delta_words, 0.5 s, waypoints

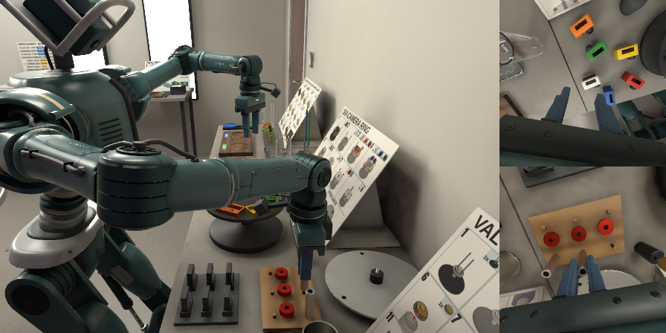R 97 436 537, 0 100 1, -1 -1 100, 15. L -3 306 1069, 0 100 0, -54 0 -84, 42. Base. Camera 505, -1 37 93, 100 2 0

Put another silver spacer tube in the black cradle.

R left 30 up 138 away 137 ccw 23 close 7 L right 0 B500500500
